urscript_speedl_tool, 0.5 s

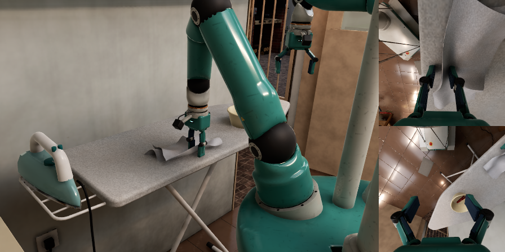R 350 246 1084, 0 100 0, -100 0 2, 96. L 33 490 994, 0 100 1, -74 -1 68, 30. Camera 1386, 1 38 93, 100 -2 0

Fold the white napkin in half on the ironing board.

speedl(in_tool([0.000, 0.000, 0.000, 0.00, 0.00, 0.00]), a=5) # right
rq_move(0) # right
speedl(in_tool([0.002, -0.016, -0.025, 0.01, 0.00, 0.00]), a=5) # left
rq_move(174) # left
